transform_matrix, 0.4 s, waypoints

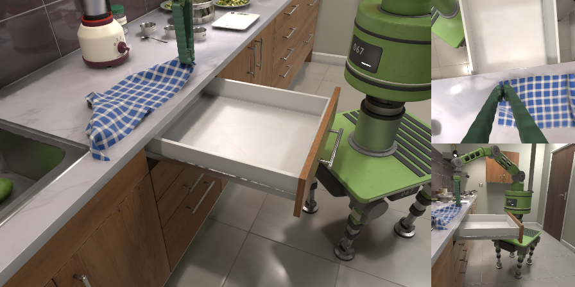R 776 -182 976, 0 0 -100, 70 71 0, 2. Camera 1032 887 1440, -24 -75 -61, -94 33 -4
matrix: -0.710 0.704 0.004 0.776 0.704 0.710 -0.002 -0.182 -0.004 0.002 -1.000 0.976; gripper: 0.002

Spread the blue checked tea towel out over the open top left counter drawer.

matrix: -0.710 0.705 0.001 0.780 0.705 0.710 -0.002 -0.177 -0.002 0.000 -1.000 0.993; gripper: 0.000
